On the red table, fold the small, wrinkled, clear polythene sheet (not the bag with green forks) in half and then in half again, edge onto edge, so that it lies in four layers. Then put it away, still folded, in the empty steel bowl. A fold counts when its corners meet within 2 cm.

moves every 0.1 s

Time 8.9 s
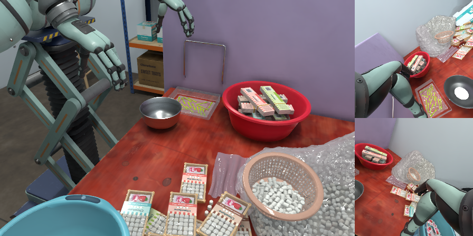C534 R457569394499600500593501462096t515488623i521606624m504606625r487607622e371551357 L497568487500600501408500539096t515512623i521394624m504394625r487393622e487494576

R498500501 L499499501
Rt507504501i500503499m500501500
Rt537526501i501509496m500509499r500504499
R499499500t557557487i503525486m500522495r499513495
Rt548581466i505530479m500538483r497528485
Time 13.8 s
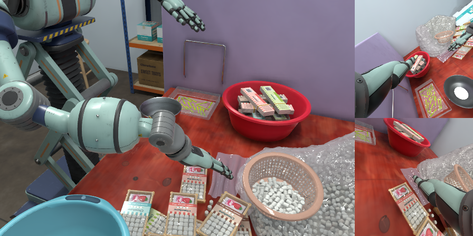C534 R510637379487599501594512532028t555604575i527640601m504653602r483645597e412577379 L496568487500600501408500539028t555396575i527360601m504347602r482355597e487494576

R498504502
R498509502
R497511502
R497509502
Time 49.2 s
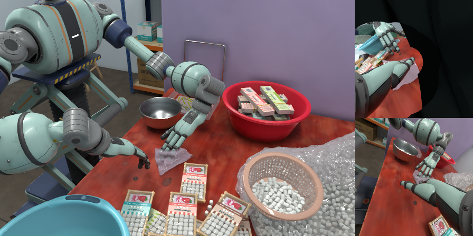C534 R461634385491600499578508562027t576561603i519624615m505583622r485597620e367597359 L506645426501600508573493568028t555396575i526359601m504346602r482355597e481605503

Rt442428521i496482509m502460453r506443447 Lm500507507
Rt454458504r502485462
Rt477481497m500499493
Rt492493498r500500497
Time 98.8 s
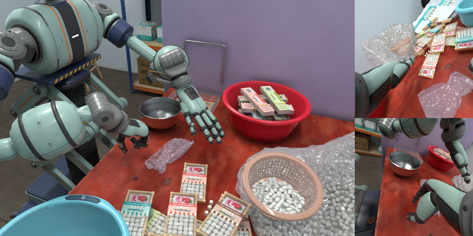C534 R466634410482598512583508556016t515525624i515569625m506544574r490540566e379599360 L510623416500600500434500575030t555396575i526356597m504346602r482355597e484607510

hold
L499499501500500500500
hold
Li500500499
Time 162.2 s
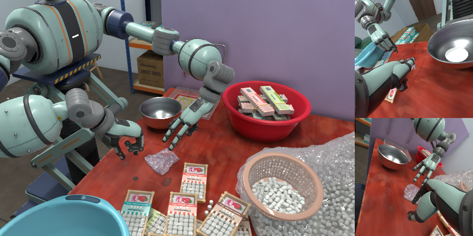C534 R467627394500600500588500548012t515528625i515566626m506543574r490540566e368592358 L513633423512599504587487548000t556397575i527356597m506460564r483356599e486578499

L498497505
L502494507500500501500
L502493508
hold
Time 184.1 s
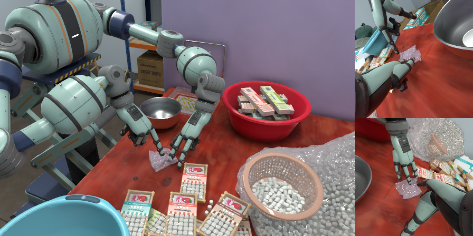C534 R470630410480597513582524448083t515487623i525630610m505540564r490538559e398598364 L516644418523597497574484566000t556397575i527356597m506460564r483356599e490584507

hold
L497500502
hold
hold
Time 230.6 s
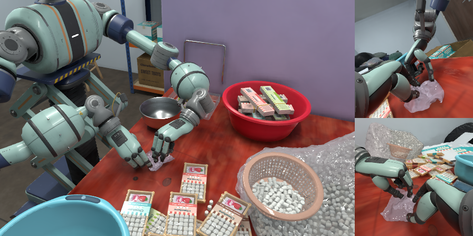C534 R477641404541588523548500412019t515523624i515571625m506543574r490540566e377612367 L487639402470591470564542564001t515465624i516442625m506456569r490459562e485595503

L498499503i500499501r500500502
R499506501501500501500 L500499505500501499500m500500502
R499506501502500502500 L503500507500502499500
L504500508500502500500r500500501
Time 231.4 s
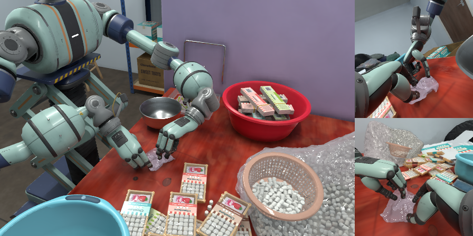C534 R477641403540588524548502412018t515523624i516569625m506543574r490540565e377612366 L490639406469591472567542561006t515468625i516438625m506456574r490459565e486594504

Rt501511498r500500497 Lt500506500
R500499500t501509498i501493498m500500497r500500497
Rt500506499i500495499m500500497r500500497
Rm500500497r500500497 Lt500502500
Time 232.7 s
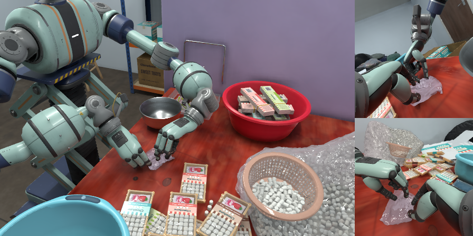C534 R477641403540588524548502412009t515529624i517562625m507544569r490541562e377612366 L489639405469591471566542562012t515472624i515434626m506456574r490459566e486594504

Ri504509500
Ri503508501
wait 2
Ri500501500
hold
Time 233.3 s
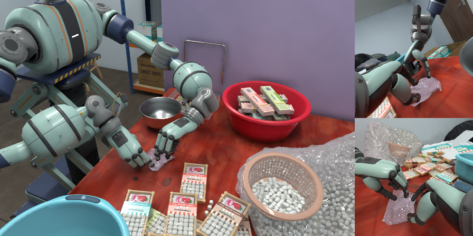C534 R477641403540588524548502412020t514523624i521572625m507544570r490541562e377612366 L489639405469591471566542562013t515473624i515434626m506456574r490459566e486595504

Rt500499501 Lt500502501
Rt500498501
hold
Rt500497501
hold
Rt500498500 L497499503
R499501500502500501500t500499499 L497498504
R500502500504500503500t500500498 L498497505t500503501
R500501500503500502500t500501498 L498496508500502500500
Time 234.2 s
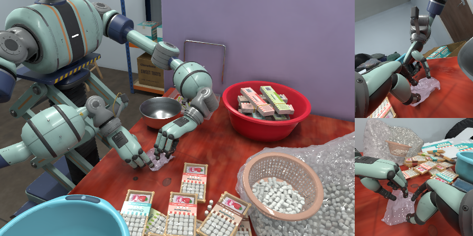C534 R477642403538588527548506412022t515521624i521572625m507544570r490541562e377612366 L489639406469591471566542562014t515474625i515434626m506456574r490459566e486595505

L499497511500505500500t500501500
Rt499501500 L499498512500506500500t500499500
Rt499500501i501501500 L497498511500505500500t500498499
R499499500 L497498502500500500500t500498499
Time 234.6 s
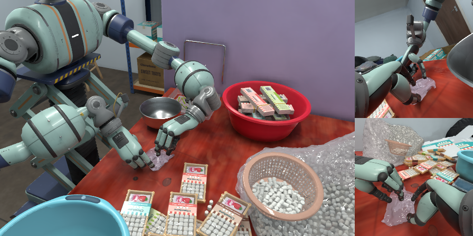C534 R477642403538588528548507412020t515522623i521572625m507544570r490541562e377612366 L490638410467591474571542557014t515474625i515434626m506456574r490459566e486594505

Rt499500501i500502500 L498499499
hold
Ri499500500
Rt500501500i500499500
Lt500499500i501499500
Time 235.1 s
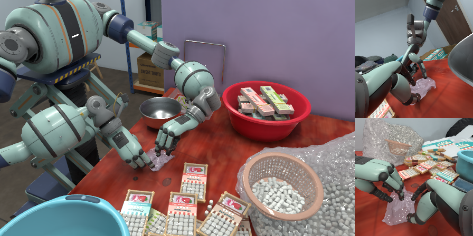C534 R477641403538588528548507412021t514522624i521573625m507544570r490541562e377612366 L490638409467591473570542558013t515473624i515434626m506456574r490459566e486594504

Lt501489500i504492500
Li505492500
Li504491500
Lt500497500
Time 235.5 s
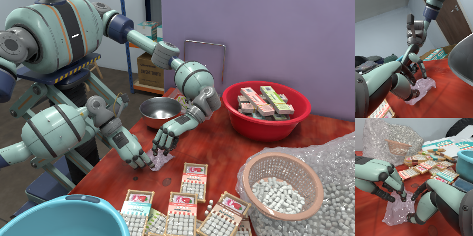C534 R477641403538588528548507412021t514523624i521573625m507544570r490541562e377612366 L490638409467591473570542558007t516463624i520424626m506456574r490459566e486594504

hold
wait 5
L496500503500501499500
L495501504
L494502505500502500500e494497488
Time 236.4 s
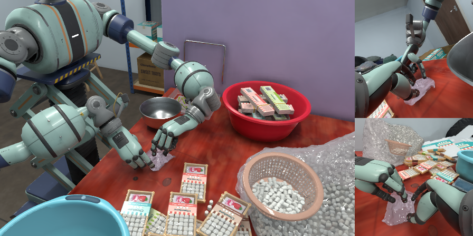C534 R477641403538588528548507412020t514523624i521573625m507544570r490541562e377612366 L489639409468591473571542557008t516462624i521423626m506456574r490459566e486595505

L494502505500502500500e495496489
L494500503e495497490
L493499502
Rt500499500 L492498501
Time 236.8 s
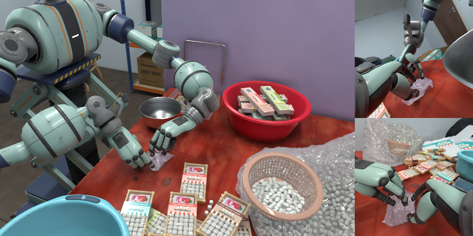C534 R477641403538588528548507412020t514523624i521573625m507544570r490541562e377612366 L488640409467591474572542556008t516462624i521423626m506456574r490459566e487594505

L492499501
hold
hold
Rt500501500
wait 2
R499501501
R499501501501500500500 L496499502
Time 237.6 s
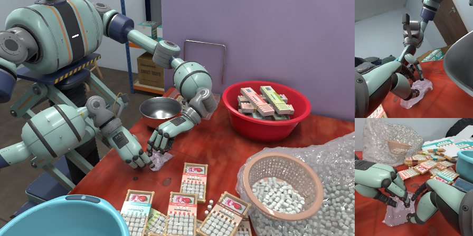C534 R477642403538588528548507412020t514523624i521573625m507544570r490541562e377612366 L486640409467591474572542556008t516462624i521423626m506456574r490459566e487594506

R499501501501500501500 L495499502
R499501500t500499500 L496499502
hold
Ri499499501
hold
Ri498500501
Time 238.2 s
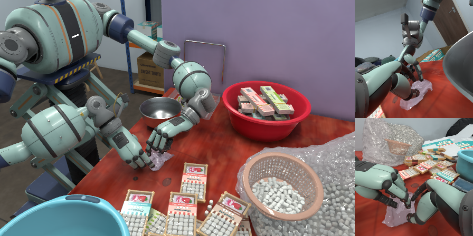C534 R477641403538588528548508412020t514522624i521572626m507544570r490541562e377612366 L485640409467591474572542556008t516462624i521423626m506456574r490459566e487594506

Li500507500
Ri499501499 Li502507501
Ri500503498 Li502507501
Ri500505498 Li501507501
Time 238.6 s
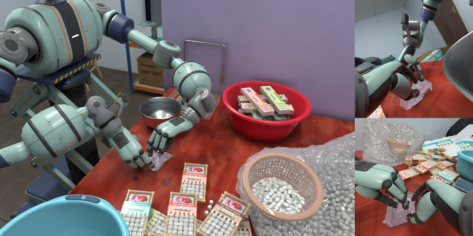C534 R477642403538588529548508413021t514522624i520573625m507544570r490541562e377612366 L485640409467591474572542556004t516462624i523430627m506456574r490459566e487594506

Ri501503499 Li499508500
Ri501502500 Li499510499
Ri501498502 Li499511498
Ri500496502 Li499510498
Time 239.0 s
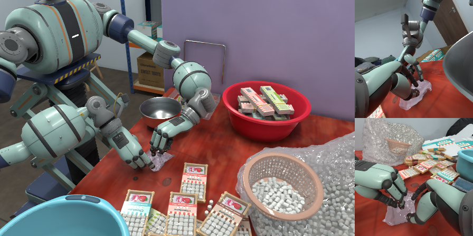C534 R477642403538588529548508412021t515522624i522574625m507544570r490541562e377612366 L485640409467591474572542556000t516462624i521443625m506456574r490459566e487594506

Rt499499501i500493501
Ri499494501
Ri499494500
Rt500501499i498498499
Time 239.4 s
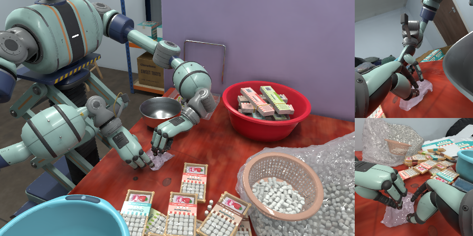C534 R477641403538588528548508412020t514522625i521569626m507544570r490541562e377612366 L485640409467591474572542556000t516462624i521448624m506456574r490459566e487594506

Ri498502498
Ri498507498
Ri499508499
Ri501510500
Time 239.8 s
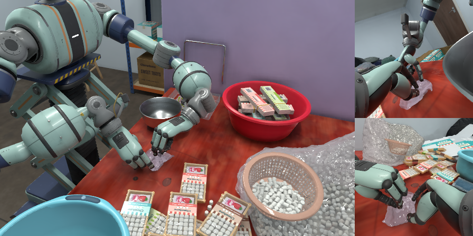C534 R477642403538588529548508413021t514523624i519573624m507544570r490541562e377612366 L485640409467591474572542556000t516462624i521448624m506456574r490459566e487594506

R499501500t500499501i503509502
Ri504502502
Ri503494502
hold
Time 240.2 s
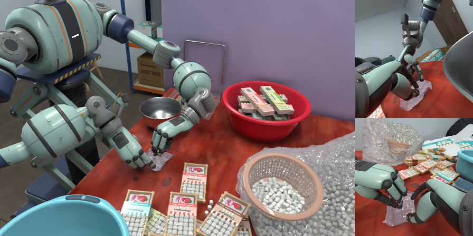C534 R477642403538588529548508413022t515523625i524576626m507544570r490541562e377612366 L485640409467591474572542556000t516462624i521448624m506456574r490459566e487594506

Rt500499499i498491500
Ri497494499
Ri496498499
Rt499500500i495502498
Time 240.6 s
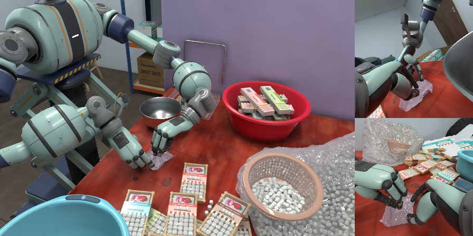C534 R477642403538588529548508413019t515522624i521569625m507544570r490541562e377612366 L485640409467591474572542556000t516462624i521448624m506456574r490459566e487594506

Ri495507498
Ri497508499
Rt500501500i500511500
Ri505509502
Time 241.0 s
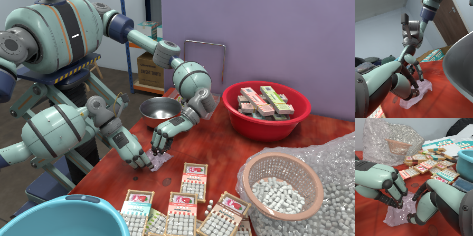C534 R477642403538588529548508413022t514522624i518575624m507544570r490541562e377612366 L485640409467591474572542556000t516462624i521448624m506456574r490459566e487594506

R499502500499500500500i505503502
R499503500498500499500i505495502
R499503501498500498500i504492501
Rt500501501i500495500
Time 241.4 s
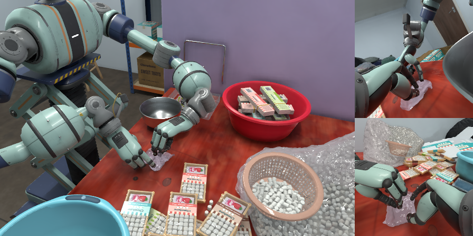C534 R477642403539588527548505412020t515522624i525571626m507544570r490541562e377612366 L485640409467591474572542556000t516462624i521448624m506456574r490459566e487594506

Ri497499500
Rt500501502
Rt500500501i498501500
hold
Rt500499499 Li500505497
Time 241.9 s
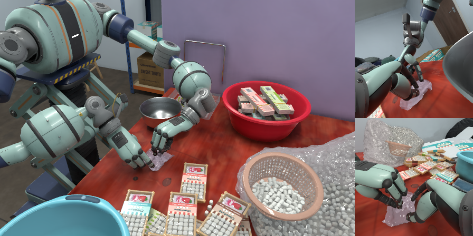C534 R477641403539588527548505413020t515523625i521572626m507544570r490541562e377612366 L485640409467591474572542556000t516462624i521448624m506456574r490459566e487594506

Rt499498498
Rt499498498
Rt499498498 Li500504497
Rt499499499i500502499 Lt501498499
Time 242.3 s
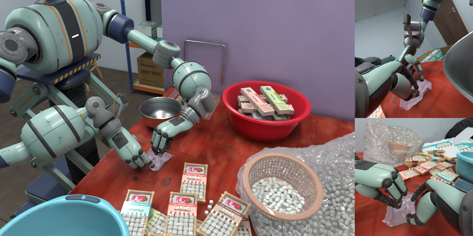C534 R477642403540588527548505412021t515521623i521571625m507544570r490541562e377612366 L485640409467591474572542556000t515464625i521451622m506456574r490459566e487594506

Rt499500501i500503500 Lt501496499
Rt499502502i499504500
Rt499502503 Lt500498500
Ri499500500
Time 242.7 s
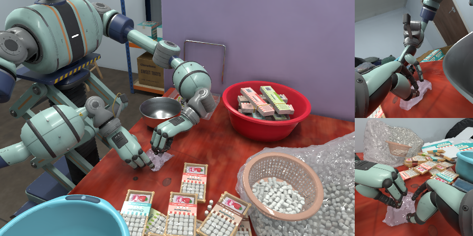C534 R477641403540588527548505412022t515522624i520575625m507544570r490541562e377612366 L485640409467591474572542556000t515463625i521451621m506456574r490459566e487594506

Ri500498500
Ri501498500
Rt499500500
Lt501497499
Ri500499500 Lt501496499
hold
Lt501498500
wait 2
Lt501497499
Lt501496498
L499498503
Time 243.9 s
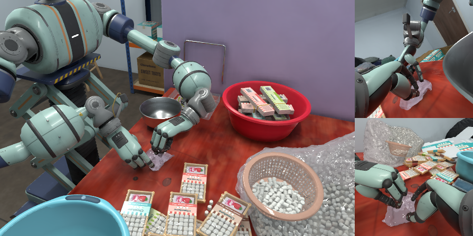C534 R477641403539588527548505413020t515523625i521572625m507544570r490541562e377612366 L485640409467591474572542556000t515463625i521452621m506456574r490459566e487594506

L500496504t501498499
L501495506t501498500
L502497508500501500500t501498500
L503499508500502500500
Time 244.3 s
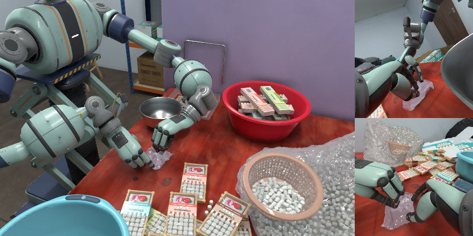C534 R477641403539588527548505413020t516523625i521572625m507544570r490541562e377612366 L486639411467591474572542556000t515464625i521452621m506456574r490459566e488594508

L502499508500502500500
L502499508500502500500
L503499508500502500500
R499500500500500500500 L498499501500500500500
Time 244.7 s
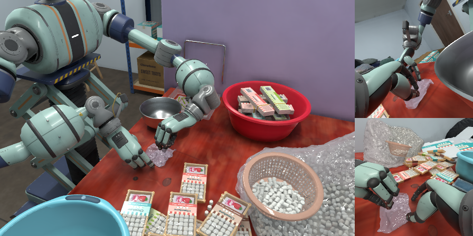C534 R477641403539588527548505413020t516523625i521572625m507544570r490541562e377612366 L488639414466591475573542553000t515464625i521452621m506456574r490459566e489594508

hold
hold
R499500501
hold
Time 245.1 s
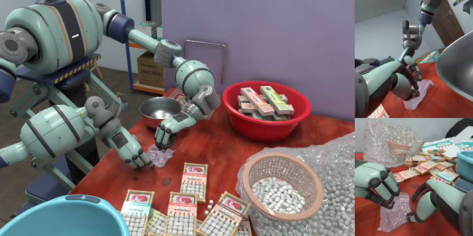C534 R477641403539588528548506413020t515523626i521572625m507544570r490541562e376612366 L488639413466591475573542554000t515464625i521452621m506456574r490459566e488594508

hold
R499495500
R498491500
R498490499500497500500
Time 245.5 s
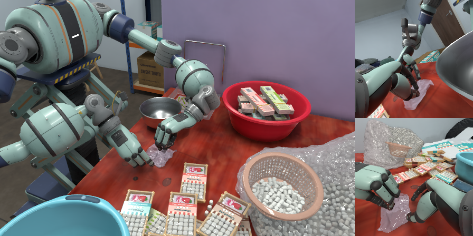C534 R477639403539588528549506413020t515523625i521572625m507544570r490541562e377612366 L488639413466591475573542554000t515464625i521452621m506456574r490459566e488594508

R499492499500494501500
R500495499501491503500
R502497499502488504500
R503497498502486503500
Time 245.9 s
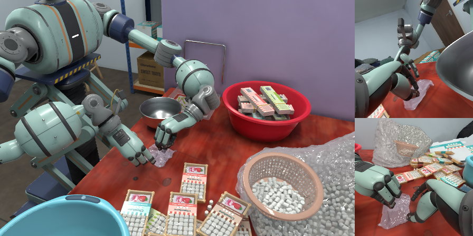C534 R477638403530589534561510421020t514523625i521572625m507544570r490541562e376608364 L488639413466591475573542554000t515464625i521452621m506456574r490459566e488594508

R503497498501486503500
R502498499501486504500
R503498499502486504500
R504498499502486504500
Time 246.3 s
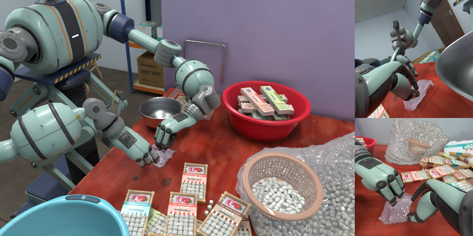C534 R478637402517589541575515436020t514523625i521572625m507544570r490541562e375604362 L488639413466591475573542554000t515464625i521452621m506456574r490459566e488594508

R504498499502486504500
R503498500502486504500
R504497499501486503500
R504498499501486503500
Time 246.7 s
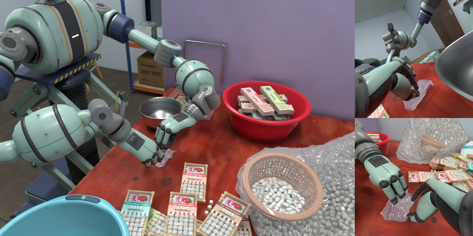C534 R480637402505589545585520451020t514523625i521572625m507544570r490541562e378602361 L488639413466591475573542554000t515464625i521452621m506456574r490459566e488594508

R504498499502486504500
R504499500502487504500
R504500500501489503500
R502504501500493502500
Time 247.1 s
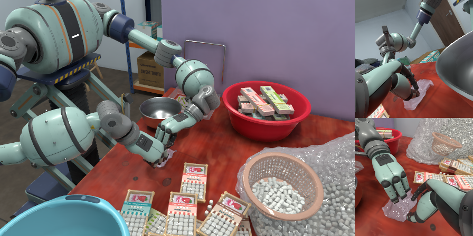C534 R482637402490588547592526470020t514523625i521572625m507544570r490541562e383602362 L488639413466591475573542554000t515464625i521452621m506456574r490459566e488594508

R500506501
R499507502
R500507502
hold
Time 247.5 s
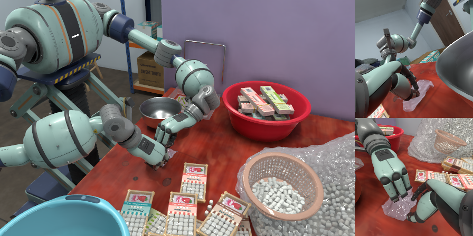C534 R482640402489588546592527471020t514523625i521572625m507544570r490541562e384603362 L488639413466591475573542554000t515464625i521452621m506456574r490459566e488594508

R499501501
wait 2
R499499500
hold
R499501500
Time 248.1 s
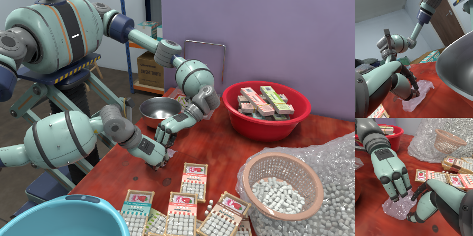C534 R482640402490588546592527470020t514523625i521572625m507544570r490541562e384603362 L488639413466591475573542554000t515464625i521452621m506456574r490459566e488594508

R499502500
R499503501
R499504501i500501501
R498504501i500503501
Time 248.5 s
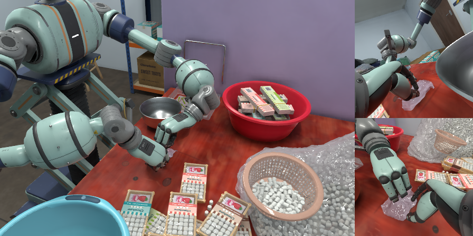C534 R482641402490588546592526470019t514523625i521570625m507544570r490541562e384603363 L488639413466591475573542554000t515464625i521452621m506456574r490459566e488594508

Ri499505502
Ri499507501
Ri499509501
Ri499510501
Ri500511500
Ri501512500
Ri501513500
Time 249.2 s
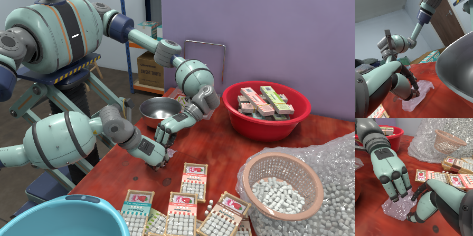C534 R482640402491588546592525471020t514523626i521572625m507544570r490541562e383603363 L488639413466591475573542554000t515464625i521452621m506456574r490459566e488594508

Ri501513501
Ri501510502
Ri500507502
Ri500504502
Ri499504502 L498499502
Ri498505501 L498499505500501500500
L498499507500502500500
